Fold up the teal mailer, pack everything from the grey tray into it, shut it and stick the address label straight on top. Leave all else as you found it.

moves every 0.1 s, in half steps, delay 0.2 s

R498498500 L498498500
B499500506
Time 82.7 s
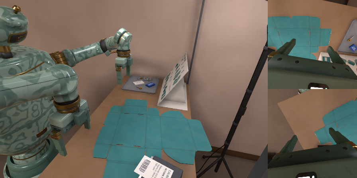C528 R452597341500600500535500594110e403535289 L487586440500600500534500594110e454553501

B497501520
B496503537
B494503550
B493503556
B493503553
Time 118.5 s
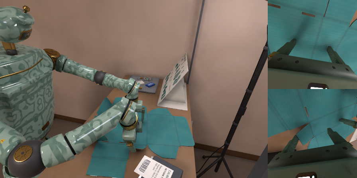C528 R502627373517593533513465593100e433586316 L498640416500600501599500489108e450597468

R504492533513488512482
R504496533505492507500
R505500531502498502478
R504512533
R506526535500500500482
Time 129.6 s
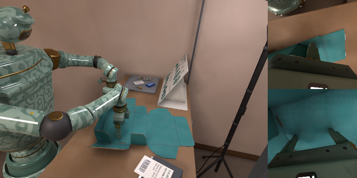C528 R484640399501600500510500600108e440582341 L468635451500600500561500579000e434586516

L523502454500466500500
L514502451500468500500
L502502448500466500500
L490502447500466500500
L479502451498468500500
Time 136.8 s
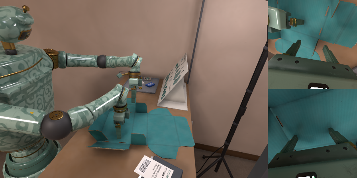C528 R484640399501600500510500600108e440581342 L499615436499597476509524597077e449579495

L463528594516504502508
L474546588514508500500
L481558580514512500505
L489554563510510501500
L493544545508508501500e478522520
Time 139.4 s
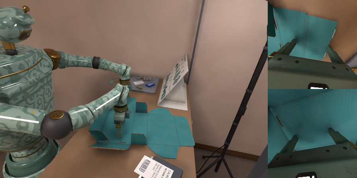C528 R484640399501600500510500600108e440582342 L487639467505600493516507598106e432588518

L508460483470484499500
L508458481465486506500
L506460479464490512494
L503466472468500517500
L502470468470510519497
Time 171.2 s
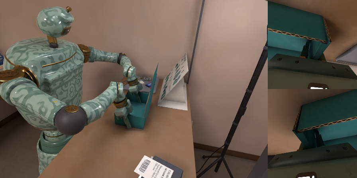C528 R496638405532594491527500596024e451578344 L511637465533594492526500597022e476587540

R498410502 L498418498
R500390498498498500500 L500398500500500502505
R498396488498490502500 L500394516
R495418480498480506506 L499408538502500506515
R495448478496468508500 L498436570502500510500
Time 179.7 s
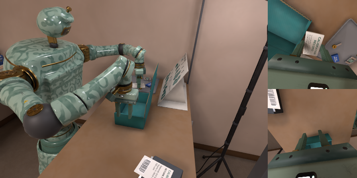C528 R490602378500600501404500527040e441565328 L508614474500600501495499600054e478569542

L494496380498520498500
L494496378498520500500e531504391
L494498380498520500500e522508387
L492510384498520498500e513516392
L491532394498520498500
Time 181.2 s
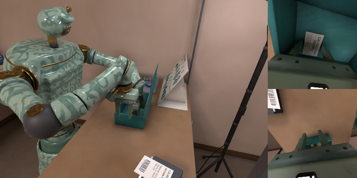C528 R490602378501600501404500527040e441565328 L504639420500600500525500597064e489586491

L500484500
L500464498
L500434498
L500410502
L507408524500494500500
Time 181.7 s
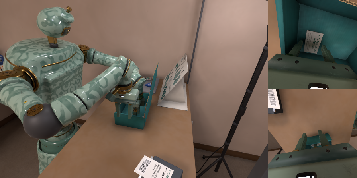C528 R490602378500600501404500527040e441565328 L504633420500600500525500597064e489584490

L514422552500484500505
L521454585500470500500
L526486613500460500504e493488602
L524502627500456502500e483500613
L520506629502456502500e475500611
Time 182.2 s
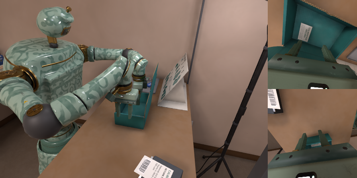C528 R490602378501600501404500527040e441565328 L508614433501600500509500600069e492569501

L520506627502456502500
L522504625500458502503
L524502625502458500500
L524504627502456500500
L524504623500458502500
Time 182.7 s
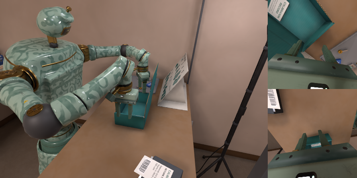C528 R490602378501600501404500527040e441565328 L514616468500600499468501595071e484568531

L524504621500458502503
L524508625502458500500
L526514627502458500500
L528512627502456500500
L526510625502458500503
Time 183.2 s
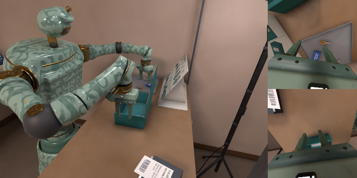C528 R490602378501600501404500527040e441565328 L521618503500600499433500574074e470567551

L526510623502458500500
L528510621502458498500
L530506619502458498500
L528502619502460500503
L521500597500466500500
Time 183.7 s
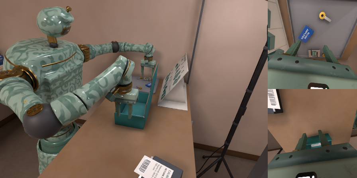C528 R490602378501600501404500527040e441565328 L529621537500600500409500541077e461568559

L514498570502474498500
L507498536502486498500
L502498510
hold
hold
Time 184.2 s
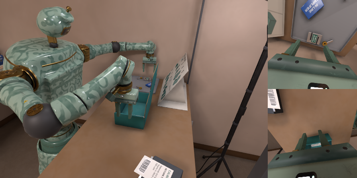C528 R490602378501600501404500527040e441565328 L533621557500600499402500518080e461568559

hold
hold
L500498498
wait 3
L496526500500500500503
L494552500
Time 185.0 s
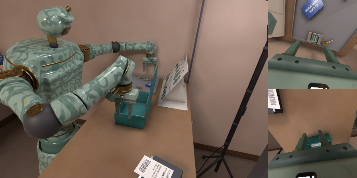C528 R490602378500600501404500527040e441565328 L534621556500600500402500518080e461568559

L494560500500500500495
L494556500
L496534500
hold
hold
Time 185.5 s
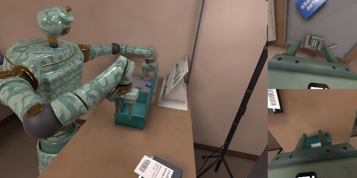C528 R490602378500600501404500527040e441565328 L532634556499600500402499518078e461572559

hold
hold
L496504498
L492510494
L492514496
L494516500
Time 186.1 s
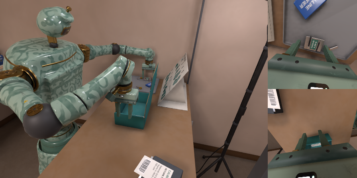C528 R490602378500600501404500527040e441565328 L532635556500600500402500518078e460572559

L498516500
L500512500
L498506500
hold
hold
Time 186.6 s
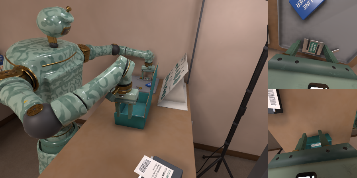C528 R490602378500600501404500527040e441565328 L531639556500600500402500518078e460573560

L500498500500500500472
hold
hold
hold
L498492500
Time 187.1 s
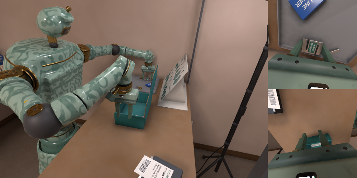C528 R490602378500600501404500527040e441565328 L531639556500600500402500518063e460573560

L500454498
L502412498
L500392500
L500396504
L500438504
L500478502
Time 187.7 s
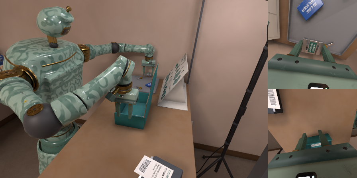C528 R490602378500600501404500527040e441565328 L532624555500600500402500518063e459569561

hold
hold
L487498468500512500500
L476500435500526500500
L465500409500536500500
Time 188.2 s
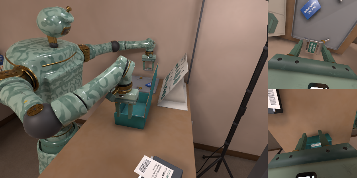C528 R490602378500600501404500527040e441565328 L532616556500600500402500518063e460567560

L459500391500544500500
L456498381500550500500
L456494377498550502500
L456494375498550502500e523496483
L458496375498550502500
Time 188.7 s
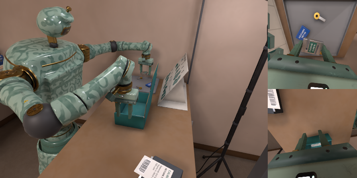C528 R490602378500600501404500527040e441565328 L523616531501600501414500552063e457568562

L458496373498550502500
L460494371498550500500
L458494377500548500500
L456494379500550500500
L456492379498550500500
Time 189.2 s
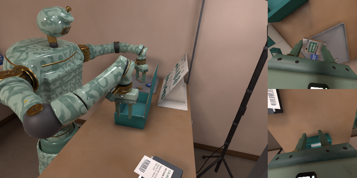C528 R490602378500600501404500527040e441565328 L511615496500600500448500585063e468568554

L458490381498550502500
L458490379500550500500
L460494379500550500500
L465504389498548500500
L469520405498544500500e527530413
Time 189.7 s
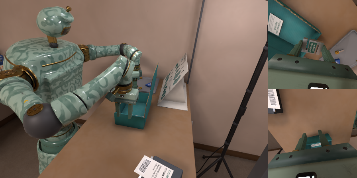C528 R490602378500600501404500527040e441565328 L500614463500600501493499600063e483567532

L478562429498530500500
L487600454498512500500
L493602478
L498580494
L500550502e488544504
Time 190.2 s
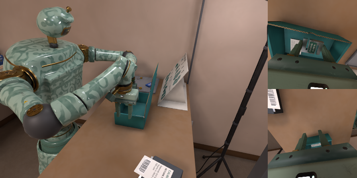C528 R490602378500600501404500527040e441565328 L493626440500600501525499597063e489578511

L500530504500500498514
L500514504500500500510
hold
hold
L498496500
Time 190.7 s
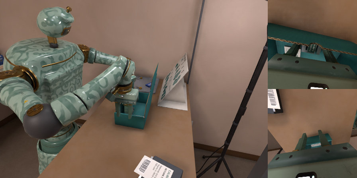C528 R490602378500600501404500527040e441565328 L493640439500600500526500597073e487588511

L498482500
L498462500
L498430502
L498402508500498500500
L507398532500494500500
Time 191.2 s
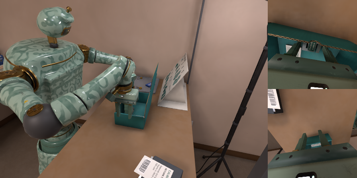C528 R490602378500600501404500527040e441565328 L492636439500600500525500597073e488585511

L518410559500488500500e494438552
L531442589500480500500e478464579
L537476609500474500500e465484595
L538490617502472502500e457494597
L538496619502472502500
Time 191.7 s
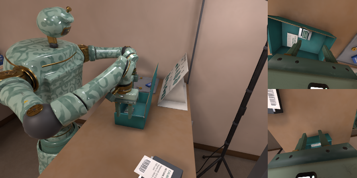C528 R490602378501600501404500527040e441565328 L496613452501600499516500599073e487569523

L544496621502474500500
L548494621502474500500
L550502618500472500500
L552512614500470500503
L557518610502462500500
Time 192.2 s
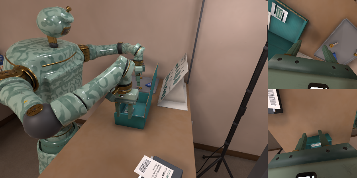C528 R490602378501600501404500527040e441565328 L508611484500600500491500600073e474567547

L563520600502456500495
L569526598502454498500
L571532598502454498500
L557528582502462498500
L542522561502472498500
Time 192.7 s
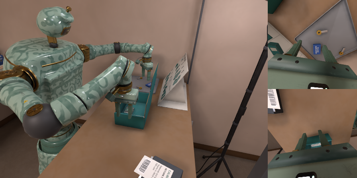C528 R490602378501600501404500527040e441565328 L525616513500600499455500589071e466569555

L521512533502484498500
L506504510502494498503
hold
hold
L498500500500502500496
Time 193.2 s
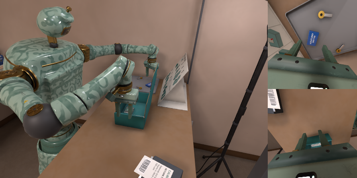C528 R490602378501600501404500527040e441565328 L535621527500600500436500577072e467571554

hold
hold
hold
L500528500
L500560502500498500500
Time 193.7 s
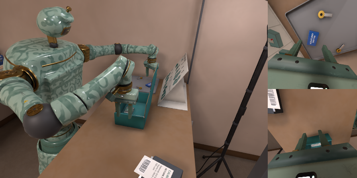C528 R490602378500600501404500527040e441565328 L534621527500600500437500578070e467571554

L502570502
L502564502
L500546500
L498528500
L498512500
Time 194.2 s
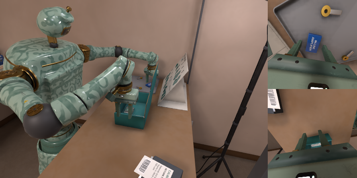C528 R490602378501600501404500527040e441565328 L535637527500600500436499577070e468576553

hold
hold
L500498500500500500461
hold
hold
L498498500
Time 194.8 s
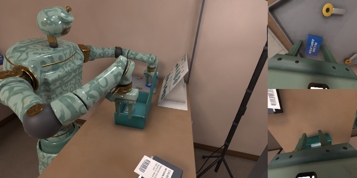C528 R490602378501600501404500527040e441565328 L535640527500600500436500577056e468577553

L498490500
L500454500
L500414500
L498398500
L498402502
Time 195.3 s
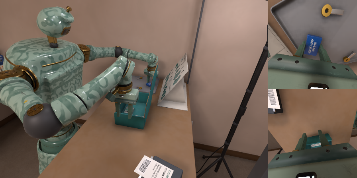C528 R490602378500600501404500527040e441565328 L535635527500600500436500577043e467576553

L498438504
L498480502
hold
hold
hold
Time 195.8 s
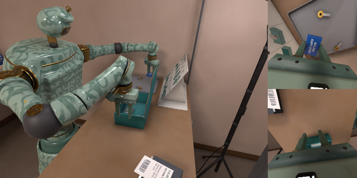C528 R490602378500600501404500527040e441565328 L535616528500600500436500577043e468569554

hold
hold
L498498502
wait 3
L483494477500512500500
L464490449500524500500
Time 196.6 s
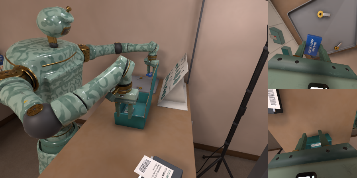C528 R490602378501600501404500527040e441565328 L535616528500600500436500577043e468569554

L446486426500536500500
L435482408498546500500
L439482394498548502500
L448486382500546502500
L458492373500542502500
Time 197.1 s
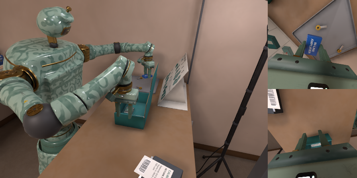C528 R490602378500600501404500527040e441565328 L524614513501600500458500591043e466569555

L468498371498534502500
L474502369498530500500
L480504367500528500500
L488504366500528500500
L492506364498530500500e547512390
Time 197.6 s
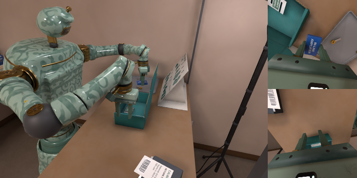C528 R490602378500600501404500527040e441565328 L513613475500600500497500600043e482569535

L488512366498530498500e537520389
L484526376498528498500e525528393
L489564410498520498500
L494600448
L497602478
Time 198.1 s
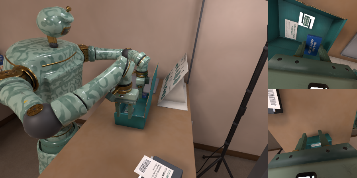C528 R490602378500600501404500527040e441565328 L511617443500600501521499598043e490572511

L500578494
L500548502
L498524504500500500515
L498508502500500500510
L500500500
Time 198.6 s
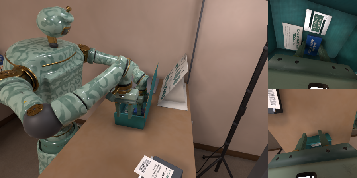C528 R490602378501600501404500527040e441565328 L510639436500600500525500597048e488587505

L500482502
L500460504
L500422504
L502394510e512436508
L501398544500492500500e505436540
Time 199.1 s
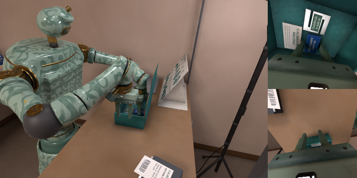C528 R490602378500600501404500527040e441565328 L510634436500600500525500597053e490582505

L501424584500482502496e494448576
L502460616500478502500e479470601
L504494630500474502500e464492613
L502508636502472502500e451502614
L500512636502472502496
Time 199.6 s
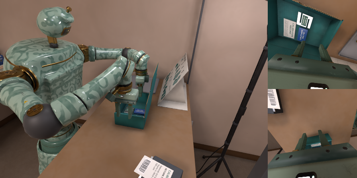C528 R490602378500600501404500527040e441565328 L511614452501600499515500599049e488571520

L502510632502472500500
L504508634502472500500
L498510634500472502500
L494510636500472502496
L492510634502474500500
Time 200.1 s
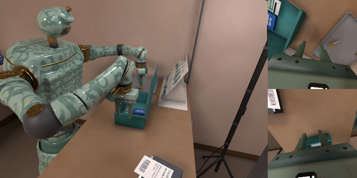C528 R490602378501600501404500527040e441565328 L512617489501600500488500599045e472571549

L494508634502474500500
L498506634502472500500
L500506632502472500495
L498506636500472500500
L498508632500474500500
